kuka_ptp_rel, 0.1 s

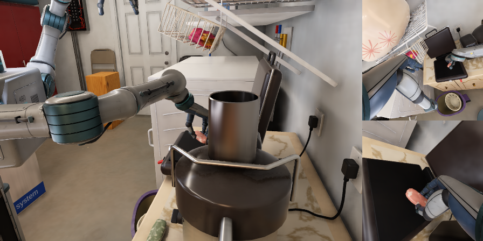R joints 95 23 86 80 49 73 -154, 649 16 142, -1 0 -100, 95 30 -1, 21, tips 16 32 121, 21 69 123, 4 67 123, -13 66 120, -27 64 108. L joints 170 38 66 86 -18 -120 85, 407 146 560, 0 0 -100, -100 -3 0, 93, tips 15 10 122, 21 -103 119, 4 -105 123, -13 -106 119, -28 -102 98. Torso joints 762. Camera 490 -742 479, 12 93 -34, 99 -14 -3

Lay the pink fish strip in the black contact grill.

R: PTP_REL {A1 -0.76, A2 -3.25, A3 -0.06, A4 -4.41, A5 0.46, A6 -0.99, A7 -0.70}
R: GRIP(6.7)
